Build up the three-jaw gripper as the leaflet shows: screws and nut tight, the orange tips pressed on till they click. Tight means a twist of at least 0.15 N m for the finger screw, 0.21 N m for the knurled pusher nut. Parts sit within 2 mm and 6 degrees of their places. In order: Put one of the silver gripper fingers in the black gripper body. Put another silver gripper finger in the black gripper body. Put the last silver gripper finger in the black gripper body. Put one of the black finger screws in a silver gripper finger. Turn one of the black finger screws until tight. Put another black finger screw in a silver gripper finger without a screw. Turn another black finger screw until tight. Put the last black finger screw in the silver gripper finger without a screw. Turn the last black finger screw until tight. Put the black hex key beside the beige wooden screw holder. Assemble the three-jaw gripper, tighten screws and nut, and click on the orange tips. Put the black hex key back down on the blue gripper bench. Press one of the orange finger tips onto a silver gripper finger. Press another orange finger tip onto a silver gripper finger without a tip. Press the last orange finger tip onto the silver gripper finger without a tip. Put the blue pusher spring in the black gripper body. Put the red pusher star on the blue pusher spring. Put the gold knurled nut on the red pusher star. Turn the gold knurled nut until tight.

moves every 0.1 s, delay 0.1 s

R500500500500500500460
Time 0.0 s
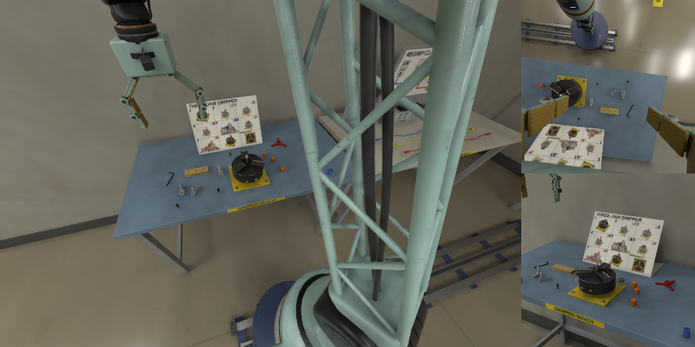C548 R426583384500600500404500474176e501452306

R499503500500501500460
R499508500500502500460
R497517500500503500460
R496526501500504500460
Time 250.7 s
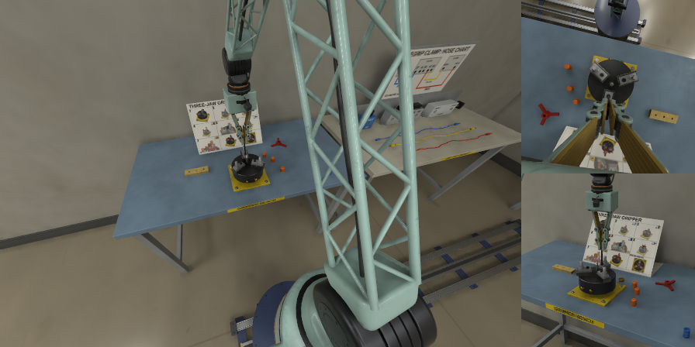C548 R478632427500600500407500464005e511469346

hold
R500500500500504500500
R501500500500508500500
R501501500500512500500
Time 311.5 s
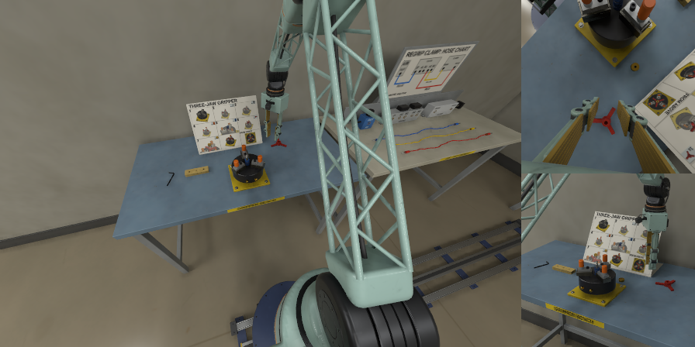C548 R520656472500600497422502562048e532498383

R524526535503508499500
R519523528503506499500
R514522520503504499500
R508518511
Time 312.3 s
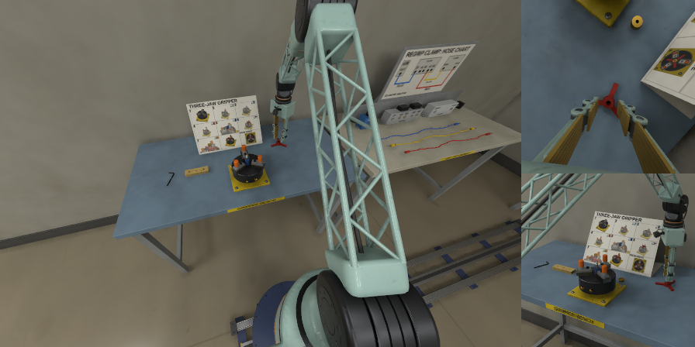C548 R529672486500600499429500570048e537513394

R500503500
R500501500
hold
hold
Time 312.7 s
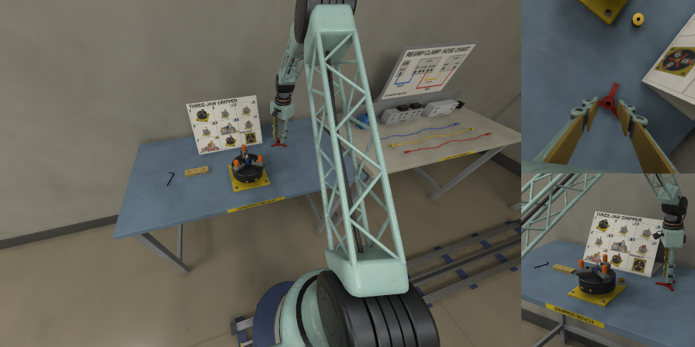C548 R529673486500600500429500570048e537513395

R500502500
R500506500
R500510501
R500511501
R500509500
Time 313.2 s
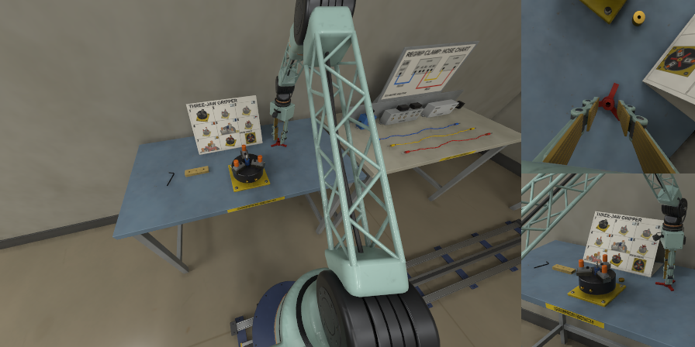C548 R529675486500600500429500570048e537515396

R500505500
R500502500
hold
R500500500500500499460
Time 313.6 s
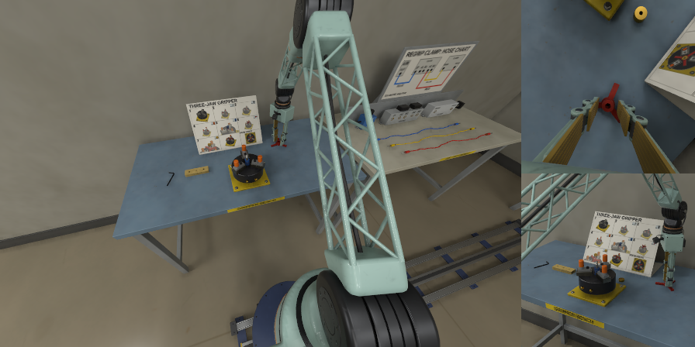C548 R529678486500600500429500570048e537516396

R500500500500500499460
R500500500500500500460
R501500500500500500460
hold
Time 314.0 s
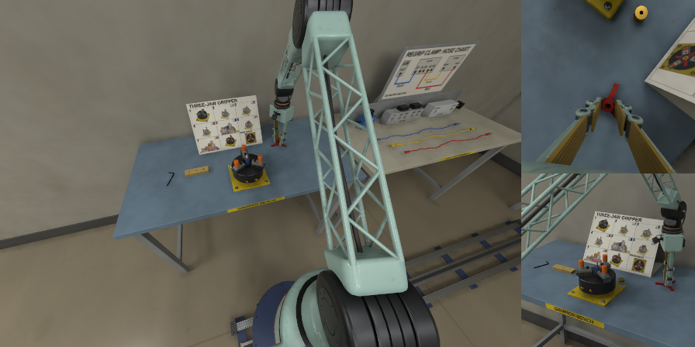C548 R529678486500600500429500570029e536516396

hold
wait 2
R500497500
R499493499
R496488495500497500500
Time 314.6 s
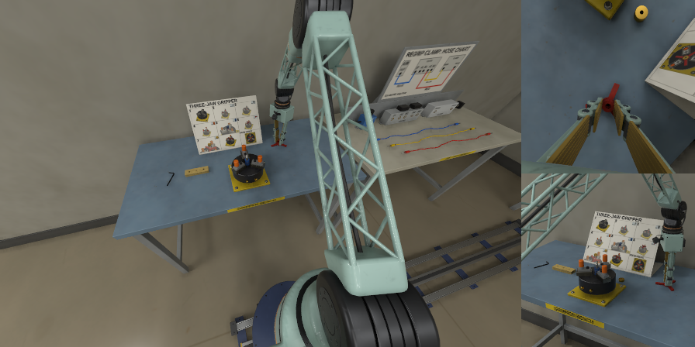C548 R529677486500600500429500570029e536515396

R493483490500494500500
R488476482500490500500
R484471475499487500500
R478469468499483500500
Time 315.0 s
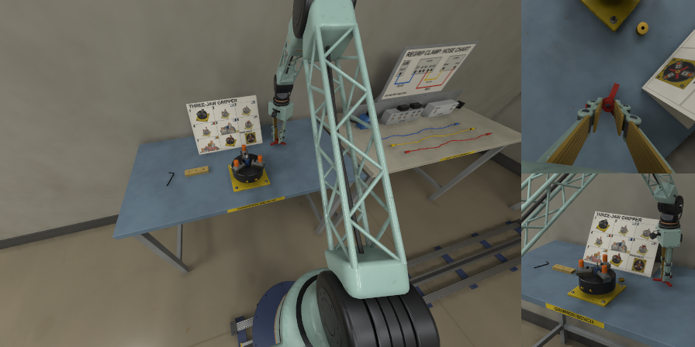C548 R525668480500600502421499561029e534505388

R474468462498479500500
R472467458498477499500
R471467457497477500500
R471468458497477500500
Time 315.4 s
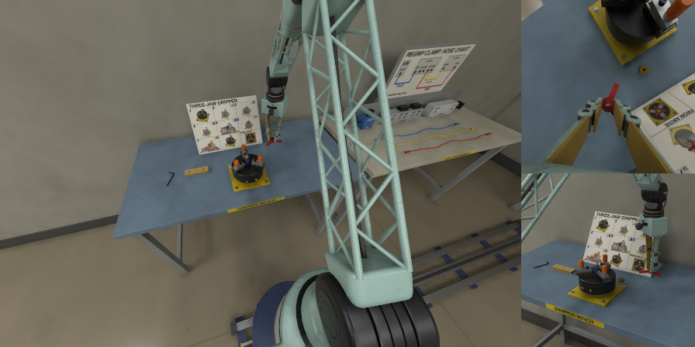C548 R516656465501600503407500537029e529492377

R471468458497476500500
R471469457497476500500
R471470456497476500500
R469474455497476500500
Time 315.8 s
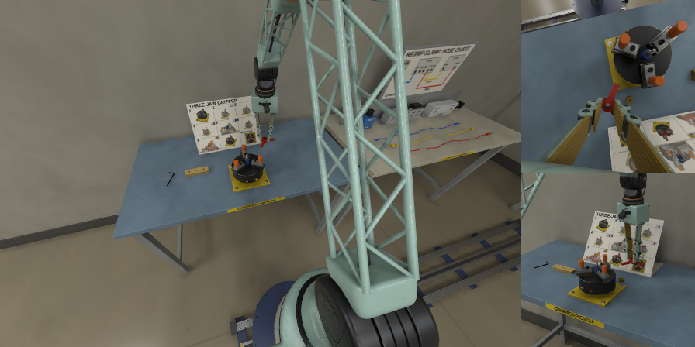C548 R501640444501600503400501497029e521473356

R469479455497477500500
R471486457497479500500
R473493460497480500500
R477500467497484501500
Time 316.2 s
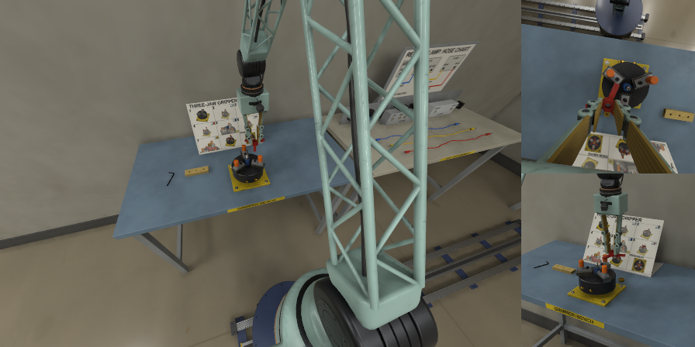C548 R489632425501600503407502463029e516465342

R483504475498488501500
R490507485498493501500
R494508492498496501500
R497508498
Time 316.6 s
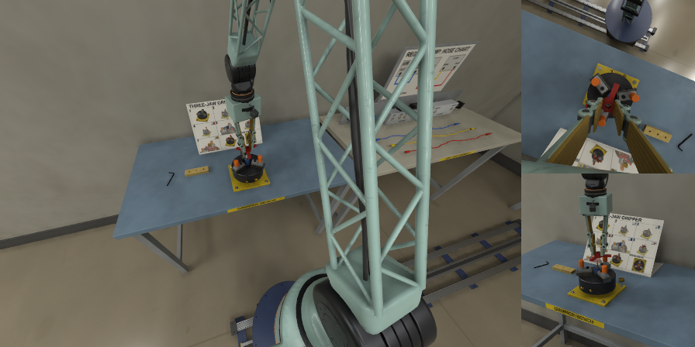C548 R482634415501600501414501449029e513464340

R499506500
R500504500
R501503500
hold
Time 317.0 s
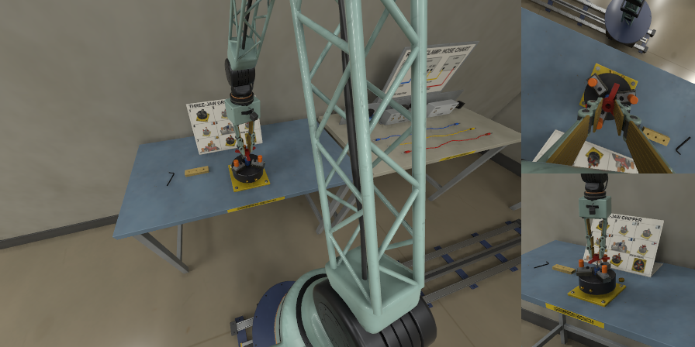C548 R482637415500600500414500448029e512465341

hold
hold
R499500500
R499501500
R500503500
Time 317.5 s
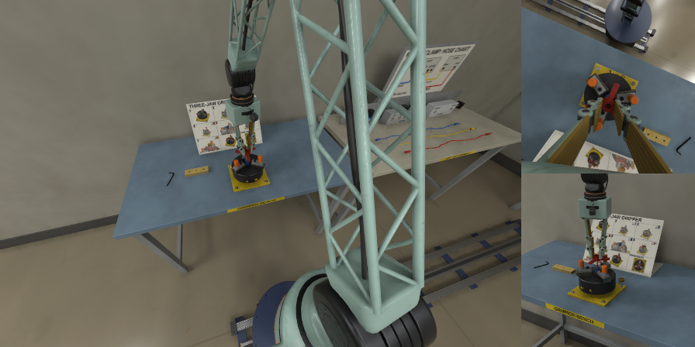C548 R482637415500600500414500448029e512465341

R500504500
R500505500
R500505500
R500505500
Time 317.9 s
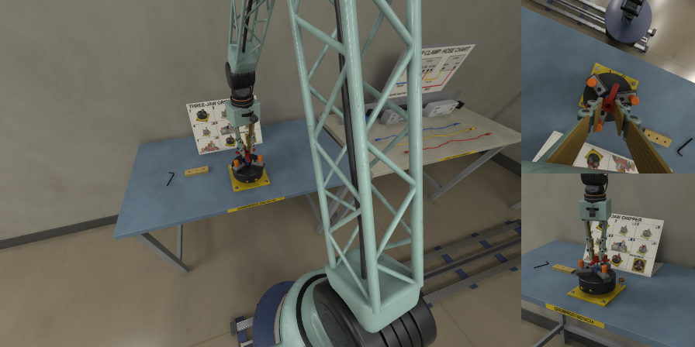C548 R482639415500600500414500448029e512466342

R500505500
R500505500
R500505500
R500505500
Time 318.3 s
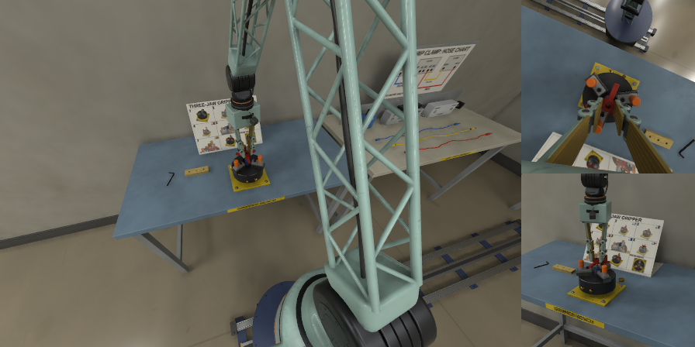C548 R482641415500600500414500448029e511467344

R500505500
R500505500
R500505500
R500505500
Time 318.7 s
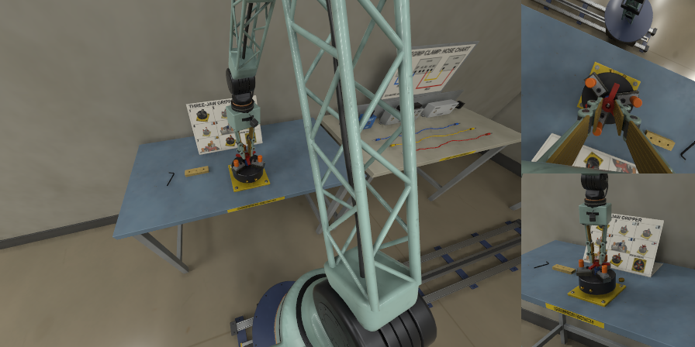C548 R482644415500600500414500448029e511468346

R500505500
R500505500
R500505500501499500500
R500504500
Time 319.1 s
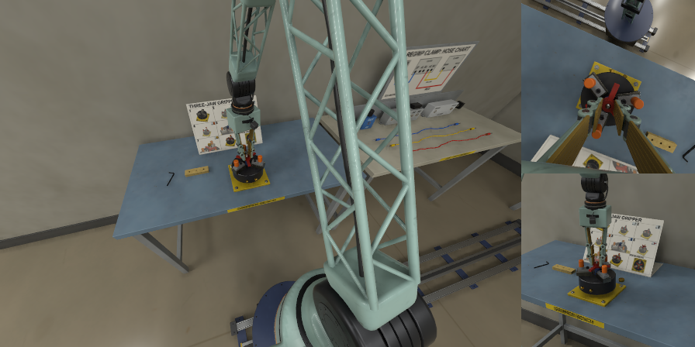C548 R482647415500600501415500448029e510469347

R500503500
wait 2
R500501500500500500514
R500501500500500500513
hold
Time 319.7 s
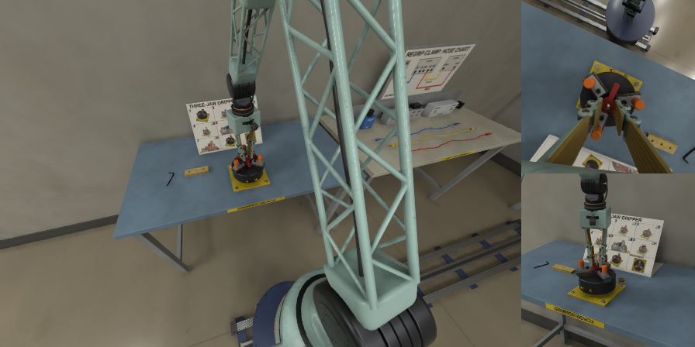C548 R482647415500600501415501448029e510470347

hold
hold
hold
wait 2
R500496500
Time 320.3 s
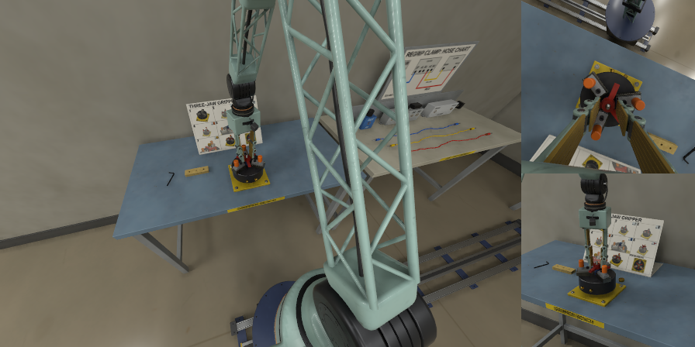C548 R482647415500600501415501448042e510470347

R500491500
R500483503
R500478508499499500506
R501473515499498500500
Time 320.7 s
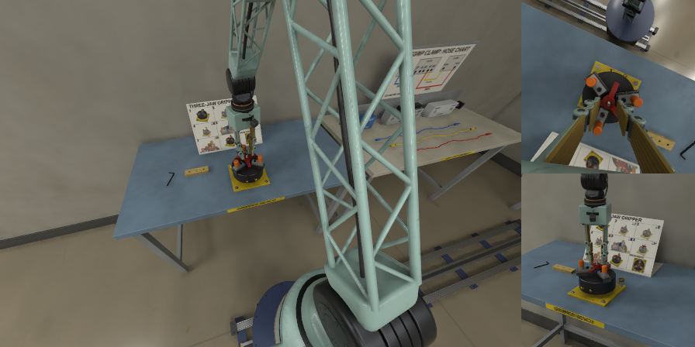C548 R482642416500600501415501447042e511468345

R501472523500497500500
R501474533500496500500
R501481542500496499500
R501495545499495499500
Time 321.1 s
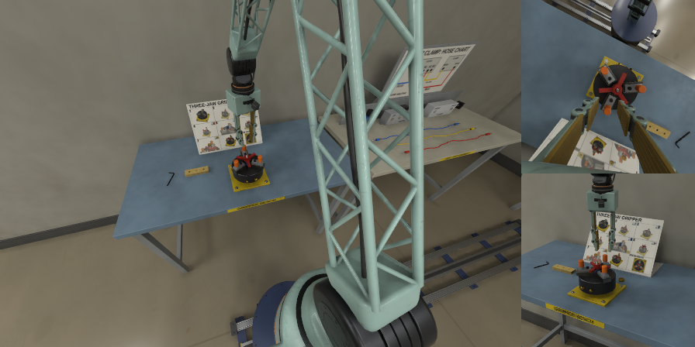C548 R482629430500600501418501442048e514468346

R501509543500495500500
R501524538501495500500
R501536531501495500500
R500547523502495500500
